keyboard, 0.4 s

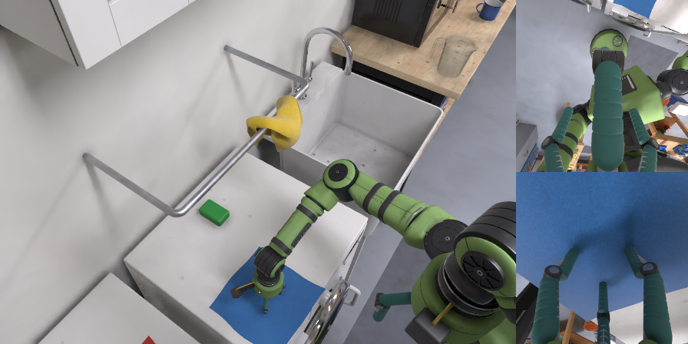R 22 1173 469, -2 100 -1, -80 -1 60, 71. L 211 541 168, 0 100 0, -17 0 99, 102. Camera 2033, 0 78 63, 100 0 0

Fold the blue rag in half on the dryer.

R> d11 r23 s10 x1
